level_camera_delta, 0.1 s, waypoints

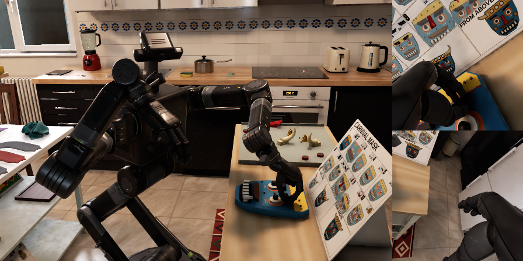R -80 360 827, 0 100 0, 82 0 -57, 96, tips 15 -12 123, 21 106 124, 4 106 125, -13 107 122, -28 104 102. L 283 602 994, 0 100 0, -99 0 14, 9, tips 15 -34 125, 23 -59 125, 6 -57 125, -10 -43 56, -22 -42 51. Base. Camera 651, -1 34 94, 100 3 0

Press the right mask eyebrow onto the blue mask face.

R500500500500500500500 L500510500500500500491t501479492i499508497m500510495r500500501l501501501 B500500500
